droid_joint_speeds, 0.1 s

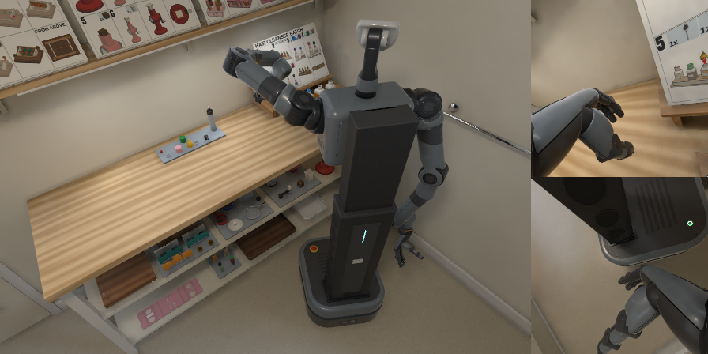R joints -22 20 -51 46 29 -41 -19, -119 -299 466, -80 -39 -46, 23 52 -82, 96, tips 17 -13 122, 29 106 123, 6 107 125, -18 107 121. L joints 108 73 -116 99 -105 76 -69, 568 304 1029, 1 0 -100, -47 -88 0, 48, tips 17 -14 124, 26 -79 125, 6 -79 124, -13 -40 67. Torso joints 705. Base. Camera -859 382 1896, 71 -2 -70, -10 -99 -8

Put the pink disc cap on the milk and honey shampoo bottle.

[0.00, 0.00, 0.00, -0.01, 0.01, 0.01, -0.01, 0.00, 0.000, 0.000, 0.000, 0.000, 0.000, 0.000, 0.000, 0.000, 0.000, 0.000, 0.000, 0.000, -0.07, 0.54, -0.14, 0.11, -0.21, -0.13, -0.18, 0.50, 0.000, 0.000, 0.000, 0.000, 0.000, 0.000, 0.000, 0.000, 0.000, 0.000, 0.000, 0.000, 0.000, 0.000, 0.000, 0.00]
